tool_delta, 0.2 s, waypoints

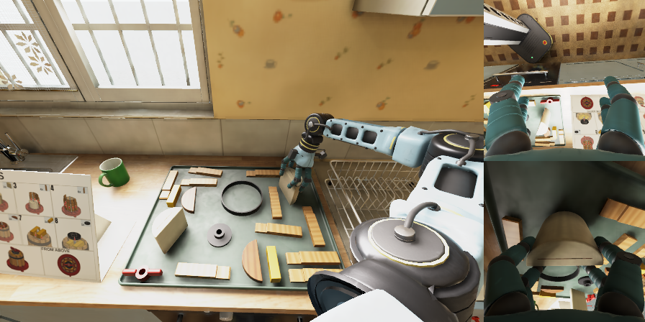R 178 497 499, -26 96 -8, 26 -1 -96, 83, tips 20 -49 131, 19 51 132, -19 32 132, -19 -34 134. L -368 317 -3, 0 100 0, -99 0 10, 112, tips 19 66 131, 19 -66 131, -19 -66 131, -19 66 131. Base. Head -39 40. Camera 1501, 0 64 77, 100 0 0

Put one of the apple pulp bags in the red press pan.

R487500469500499500485t499523499i501463496m501496500r501502500 L499500500 B500500500
